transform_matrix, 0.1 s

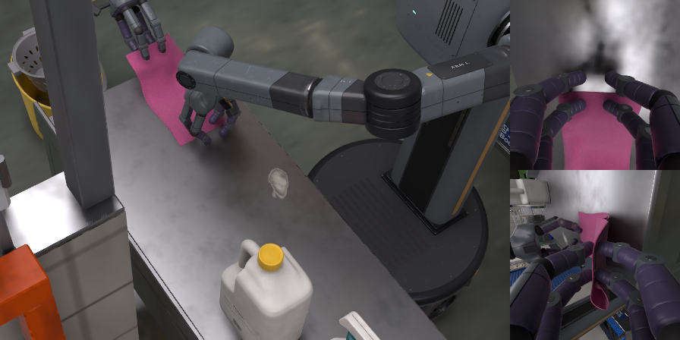R 582 -433 925, 0 85 -53, -1 -53 -85, 0, tips 22 -8 177, 22 11 176, -22 10 176, -22 -10 177. L 565 -202 860, 0 3 -100, 100 1 0, 24, tips 22 22 176, 22 -21 176, -22 -22 176, -22 22 176. Camera 1271 787 2453, -37 -43 -82, -82 58 7
right matrix: 1.000 -0.006 0.000 0.582 -0.003 -0.532 0.847 -0.433 -0.005 -0.847 -0.532 0.925; gripper: 0.000; thumb: 0.022 -0.008 0.177; index: 0.022 0.011 0.176; middle: -0.022 0.010 0.176; ring: -0.022 -0.010 0.177
left matrix: -0.008 1.000 0.000 0.565 0.999 0.008 0.034 -0.202 0.034 0.000 -0.999 0.860; gripper: 0.024; thumb: 0.022 0.022 0.176; index: 0.022 -0.021 0.176; middle: -0.022 -0.022 0.176; ring: -0.022 0.022 0.176

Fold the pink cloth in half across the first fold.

right matrix: 1.000 -0.007 0.000 0.583 -0.003 -0.530 0.848 -0.434 -0.006 -0.848 -0.530 0.924; thumb: 0.022 0.020 0.161; index: 0.022 -0.024 0.155; middle: -0.022 -0.028 0.154; ring: -0.022 0.027 0.154
left matrix: -0.007 1.000 -0.001 0.565 0.999 0.007 0.042 -0.201 0.042 -0.001 -0.999 0.856; thumb: 0.022 0.021 0.175; index: 0.022 -0.022 0.175; middle: -0.022 -0.023 0.177; ring: -0.022 0.023 0.177
